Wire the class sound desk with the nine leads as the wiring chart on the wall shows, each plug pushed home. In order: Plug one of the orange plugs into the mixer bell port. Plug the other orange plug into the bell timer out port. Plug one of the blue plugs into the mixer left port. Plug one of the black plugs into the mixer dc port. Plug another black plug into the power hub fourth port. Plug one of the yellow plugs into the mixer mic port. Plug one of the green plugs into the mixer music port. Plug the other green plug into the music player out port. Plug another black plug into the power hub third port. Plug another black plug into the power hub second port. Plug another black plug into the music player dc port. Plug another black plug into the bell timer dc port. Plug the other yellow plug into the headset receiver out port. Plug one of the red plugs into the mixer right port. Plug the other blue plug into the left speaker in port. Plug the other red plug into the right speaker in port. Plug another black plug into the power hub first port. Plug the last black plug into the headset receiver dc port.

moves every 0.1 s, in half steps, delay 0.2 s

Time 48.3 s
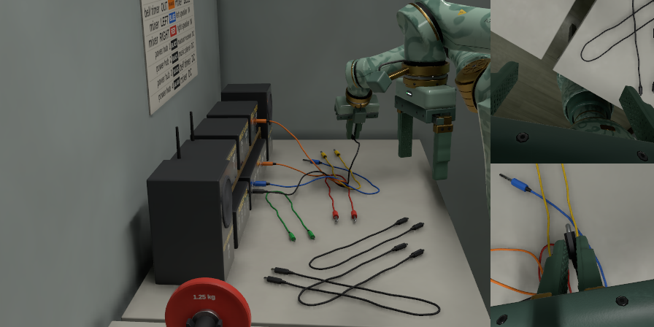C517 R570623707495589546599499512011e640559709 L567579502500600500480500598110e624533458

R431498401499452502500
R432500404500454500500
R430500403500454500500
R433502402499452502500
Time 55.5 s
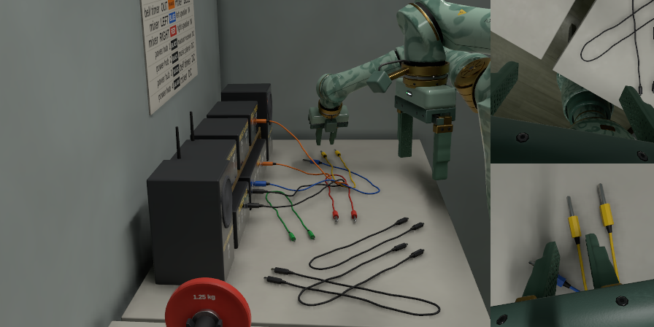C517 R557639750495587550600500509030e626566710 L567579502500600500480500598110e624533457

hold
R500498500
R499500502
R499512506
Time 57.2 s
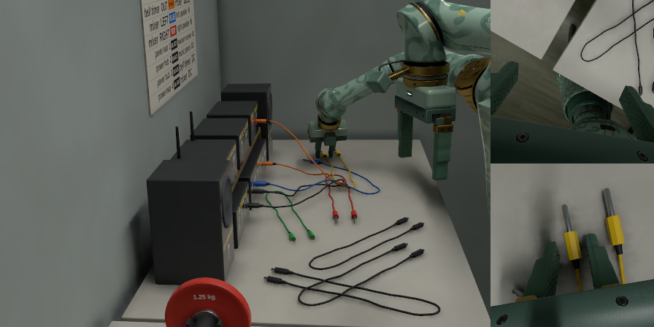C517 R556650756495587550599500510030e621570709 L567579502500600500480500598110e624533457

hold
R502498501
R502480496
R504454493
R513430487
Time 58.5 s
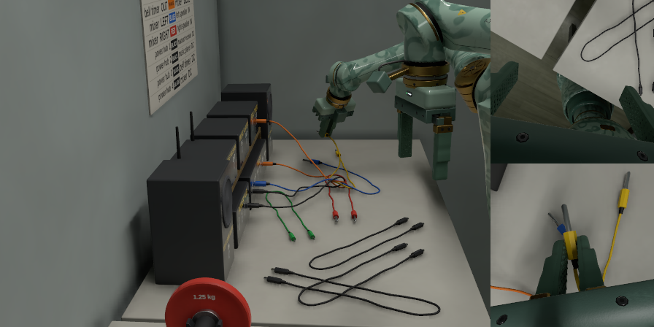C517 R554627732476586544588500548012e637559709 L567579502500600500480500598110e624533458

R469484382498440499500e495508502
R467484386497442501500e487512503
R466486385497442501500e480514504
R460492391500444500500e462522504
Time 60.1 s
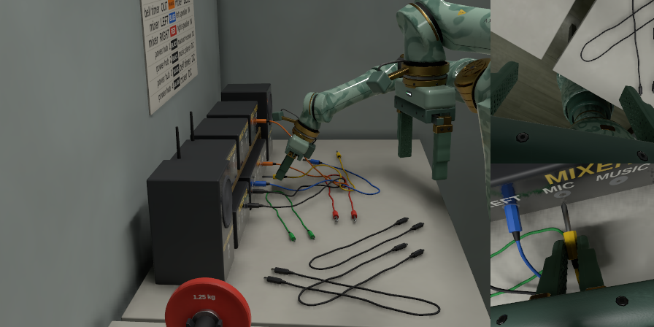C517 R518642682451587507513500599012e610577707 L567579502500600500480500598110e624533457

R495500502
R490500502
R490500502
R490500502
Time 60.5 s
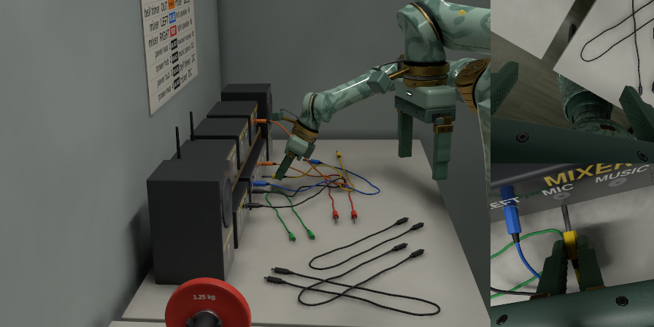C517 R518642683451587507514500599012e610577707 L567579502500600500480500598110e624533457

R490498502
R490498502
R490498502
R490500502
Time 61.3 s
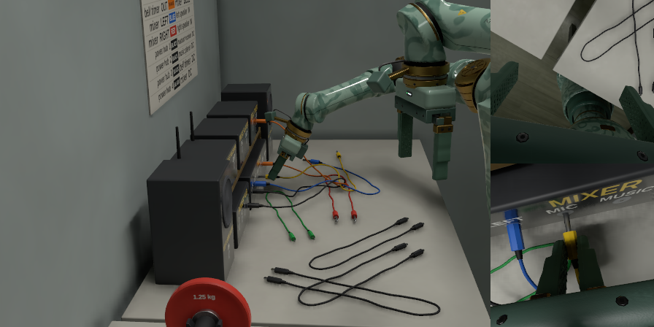C517 R513642683451587507514500599013e607579705 L567579502500600500480500598110e624533457

R487500503
R487500503
R487500503
R485500504
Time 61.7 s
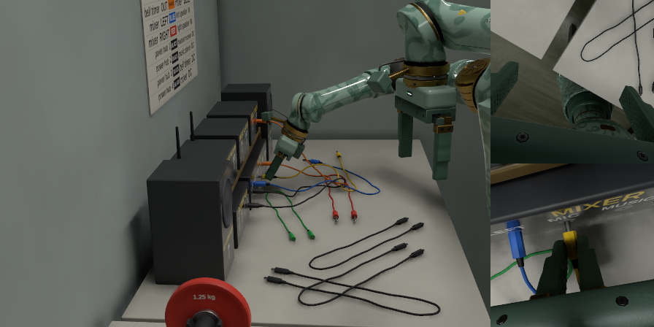C517 R511642684451587507513500599013e605580705 L567579502500600500480500598110e624533457

R482500505
R482500505
R485500504
R485500504
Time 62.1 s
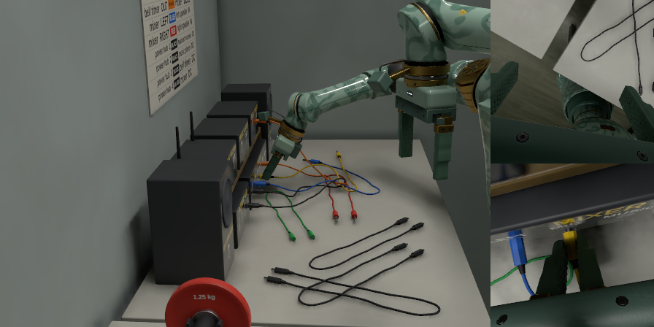C517 R509642684451587506513500599013e603581704 L567579502500600500480500598110e624533457

R487500503
hold
hold
R495500502
R499500502501500503518
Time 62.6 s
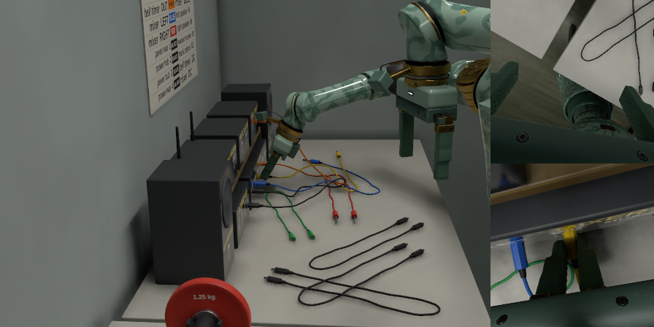C517 R508642684452587507513500599012e602582703 L567579502500600500480500598110e624533457

R500500500
hold
hold
R504496500
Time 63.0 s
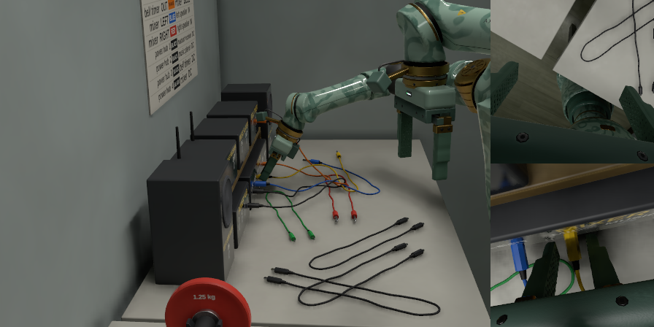C517 R508642684451587507513500599031e602581703 L567579502500600500479500598110e624533457

R516480499
R530462497
R546440494
R561424490
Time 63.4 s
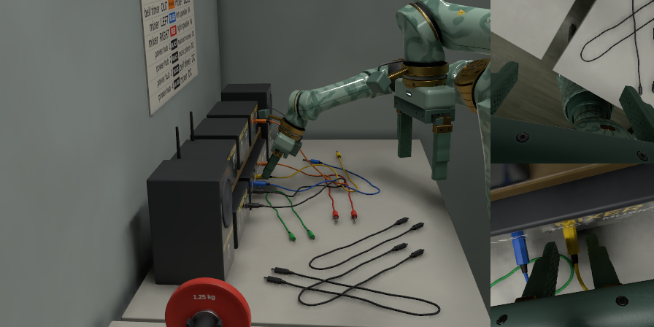C517 R510639684451587507513500599030e604580704 L567579502500600500480500598110e624533457

R570420486500498500500
R570422477500492500500
R555438452498472499500
R534464427499450497500
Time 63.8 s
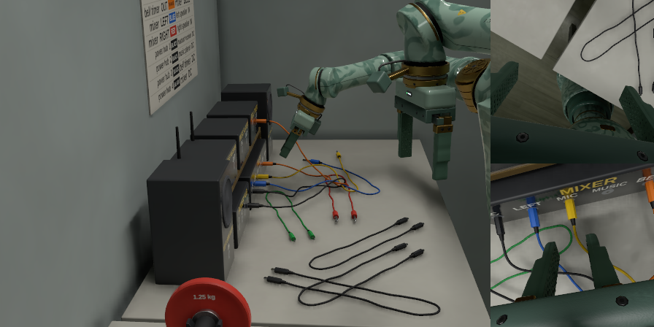C517 R524623681450586507512499599030e615573708 L567579502500600500480500598110e624533457

R514486418499440497500
R502502416500436500500
R497508416500436500500
R497510416498436499500
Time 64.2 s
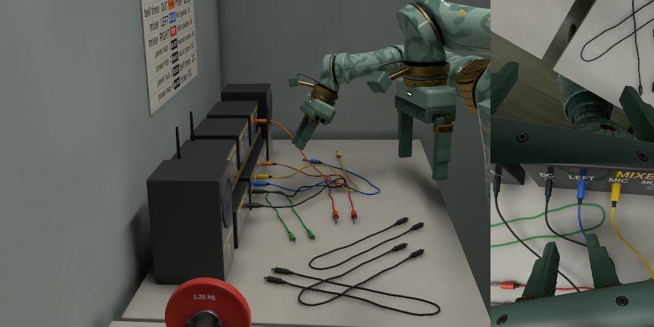C517 R530617666452587488476499597031e620569709 L567579502500600500480500598110e624533457

R497510416498436499500
R498510419500438500500
R499510417499436502500
R499512417497436501500e439522474
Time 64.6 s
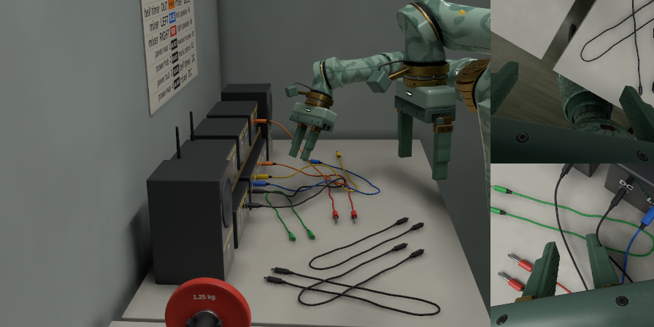C517 R529619648463587467433500574030e611574707 L567579502500600500480500598110e624533457

R495518420500438500500e429526463
R487522422500438500500e425532454
R480536423500438500500e419536442
R475544425499440502500
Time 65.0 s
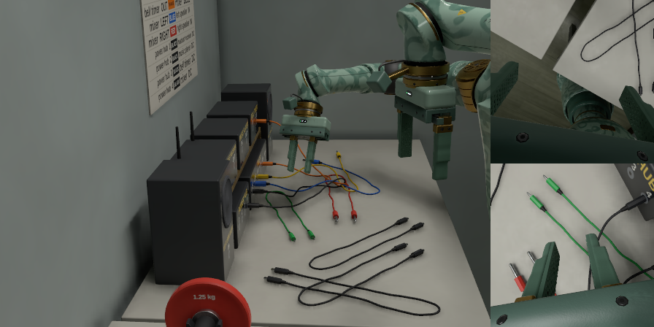C517 R528623630483587453406500534031e597580701 L567579502500600500480500598110e624533458

R474554427499446502500
R479558434500460500500
R488552447500476500500
R495540464
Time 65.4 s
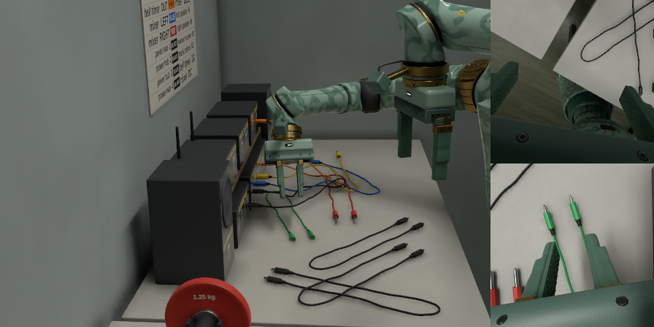C517 R523633614505586450400500491030e579589686 L567579502500600500480500598110e624533458

R500522482501500503500
hold
hold
hold
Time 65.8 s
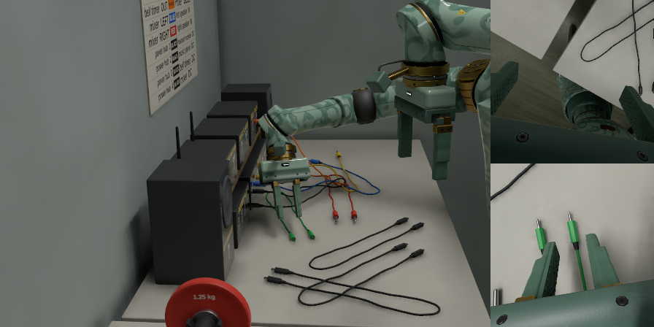C517 R522641607508587451401500484030e574594678 L567579502500600500480500598110e624533458

R500510496
R501522489
R504530484
R503532486
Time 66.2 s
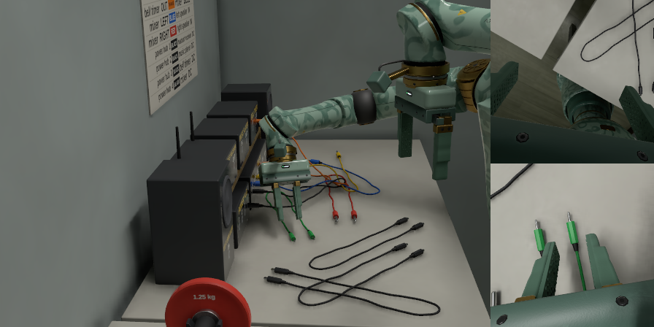C517 R522642606508587451401500484030e574594678 L567579502500600500480500598110e624533457

R502530487
R503522490
R501512494500500500500
R500504500500500500470
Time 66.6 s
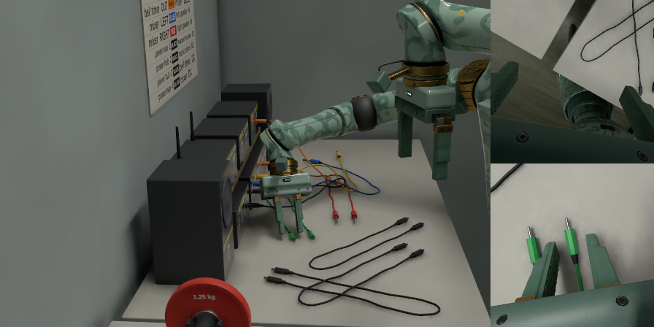C517 R522649603508587451401500484030e573598676 L567579502500600500480500598110e624533457

R502500501
hold
hold
R502496501
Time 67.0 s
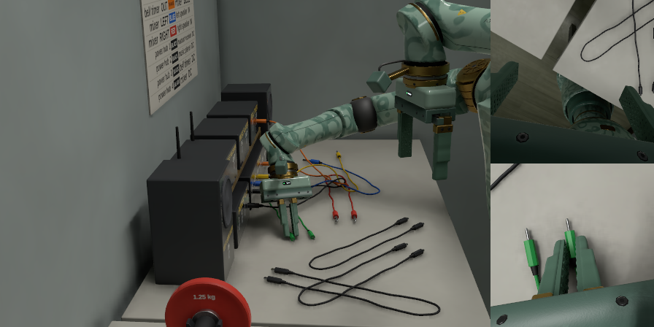C517 R522650602508587451401500484010e573599675 L567579502500600500480500598110e624533457

R502476505
R505452513500502500500
R510430529500514500500
R516414548500526500500
R522416569498538499500
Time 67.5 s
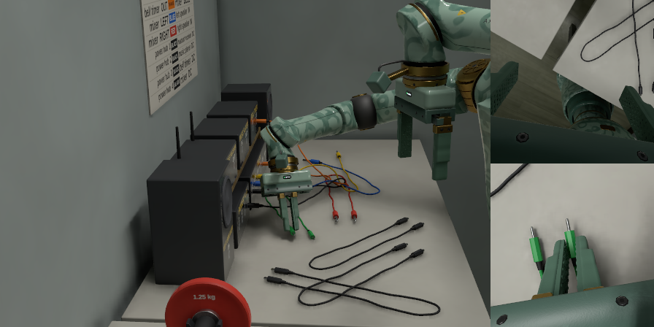C517 R522645604507587451401500485010e574597677 L567579502500600500480500598110e624533457

R525428584498550499500
R524442595498558499500
R524454601498562499500
R523472607498564499500
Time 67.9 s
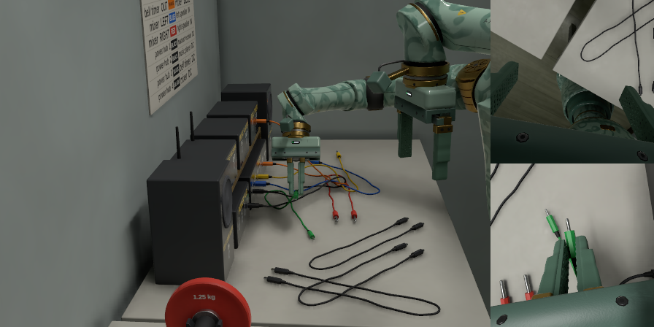C517 R526628618492587450401499514010e585587692 L567579502500600500480500598110e624533457

R521484611498566499500
R519490610500564500500
R517492609500562500500
R517494609500564500500
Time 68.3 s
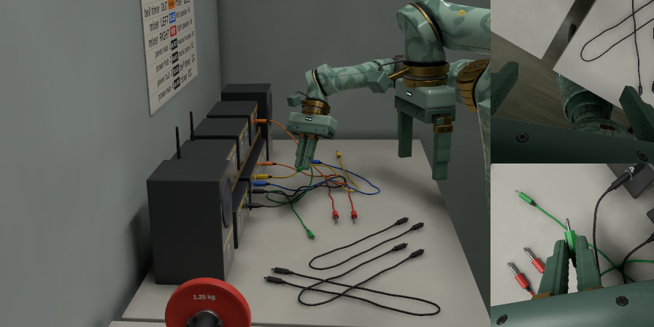C517 R531622641470586459419500559010e607576705 L567579502500600500480500598110e624533457

R516494613500564500500e571472511
R516492613500564500500e566474506
R513492614502564501500e553474502
R506500614502564501500e534482499
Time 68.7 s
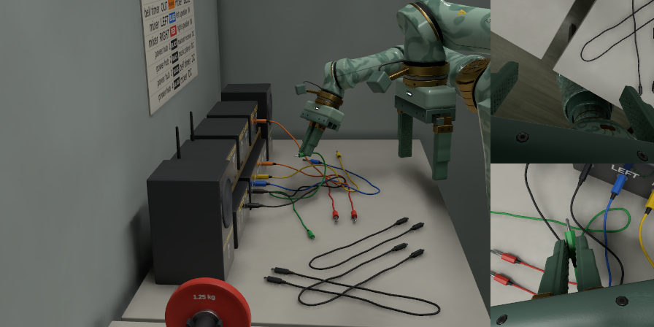C517 R535620665454586477457500590010e625568710 L567579502500600500480500598110e624533457

R495510609500560500500
R468540582500542500500
R441568551502524501500
R428578524
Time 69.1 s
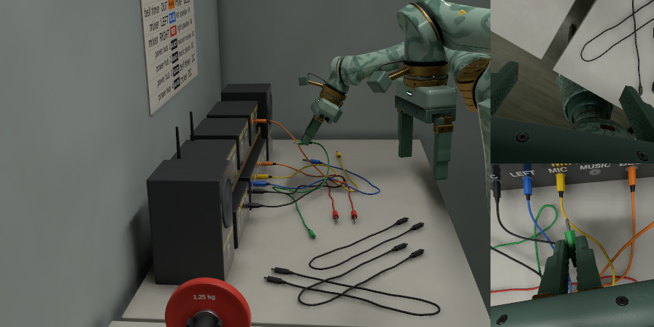C517 R536620690448586501503501600010e633564710 L567579502500600500480500598110e624533457

R430574510502502501500
R446558505
R462542501
R480522499
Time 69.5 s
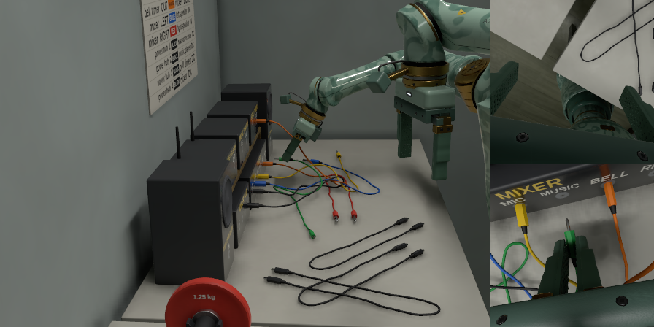C517 R522636698449586507514500599010e619571709 L567579502500600500480500598110e624533457

R494508499
hold
hold
hold
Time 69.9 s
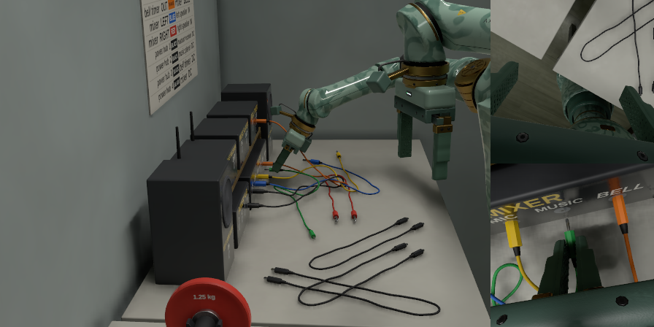C517 R517642698448585507514500599010e613575708 L567579502500600500480500598110e624533457

hold
R501498498
hold
R501498498
hold
R500498500
hold
R498500499
R494500499
R491500500
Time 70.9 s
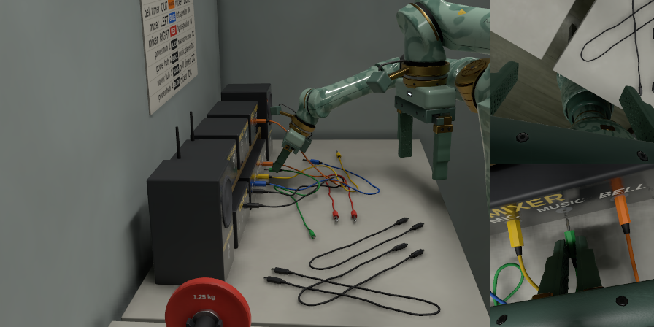C517 R516642698448585507514500599010e613575708 L567579502500600500480500598110e624533457

R490498502
R490498502
R490498502
R491498500
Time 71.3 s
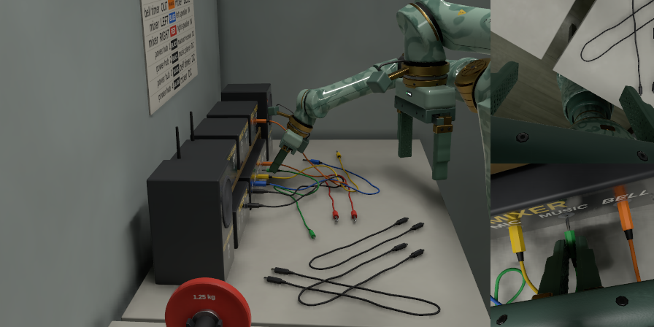C517 R514642698448585507514500599010e612576707 L567579502500600500480500598110e624533457

R490498502
R488498501
R486498502
R486498502
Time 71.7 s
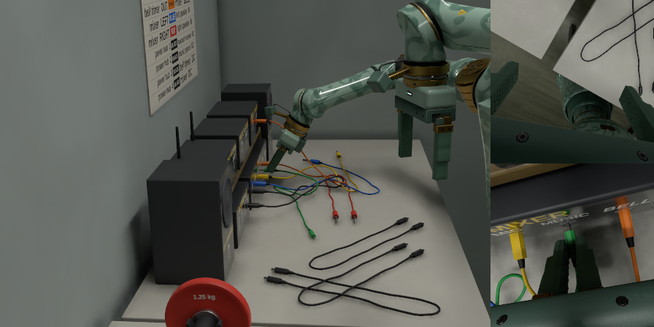C517 R513642698449586507514500599010e610577707 L567579502500600500480500598110e624533457

R486498502
R483498503
R483498503
R483498503
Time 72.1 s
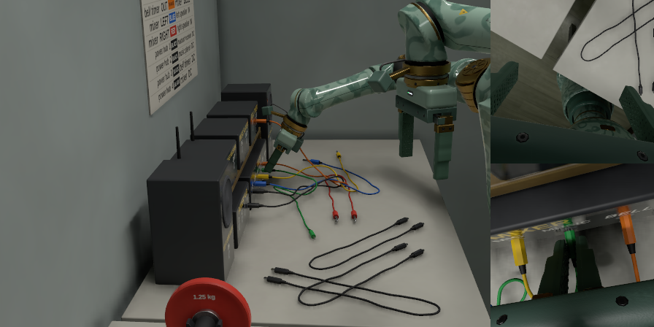C517 R511642698449586507514500599010e608578706 L567579502500600500480500598110e624533457

hold
hold
hold
R490498502
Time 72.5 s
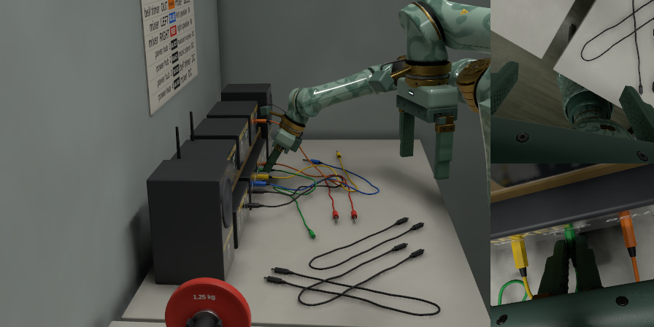C517 R511642698450587507513500599010e607579705 L568579502500600500480500598110e624533457

R496500500500502504520
R496500498
R496500498500500504500
hold
